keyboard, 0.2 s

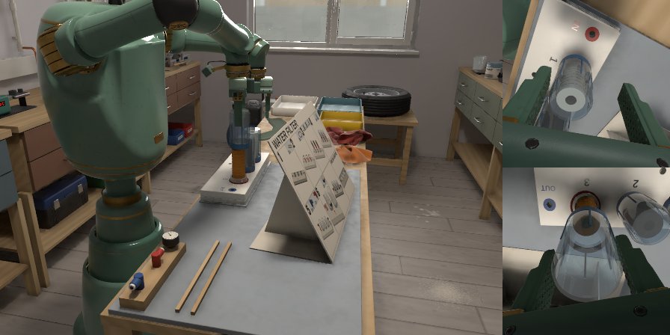R -36 299 1159, 1 100 0, -3 0 100, 57. L 13 339 1378, 0 100 0, 100 0 -1, 67. Base. Camera 539, 0 36 93, 100 0 0

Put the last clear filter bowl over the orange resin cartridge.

R> a4 f24 s1 x6
